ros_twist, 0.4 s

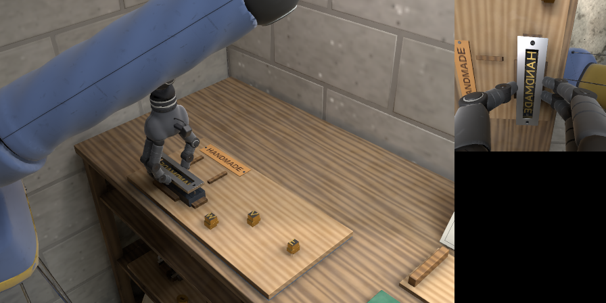R 518 6 75, 0 0 -100, -97 -24 0, 43, tips 0 -35 176, 15 31 178, -15 31 178. Camera 226 -997 829, 33 75 -57, 90 -44 -6

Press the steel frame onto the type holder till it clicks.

twist: {linear: {x: 0.001, y: 0.001, z: -0.010}, angular: {x: 0.00, y: 0.00, z: 0.00}}
gripper: {position: 0.029}
thumb: {thumb_x: 0.000, thumb_y: 0.000, thumb_z: 0.000}
index: {index_x: 0.000, index_y: 0.000, index_z: 0.000}
middle: {middle_x: 0.000, middle_y: 0.000, middle_z: 0.000}
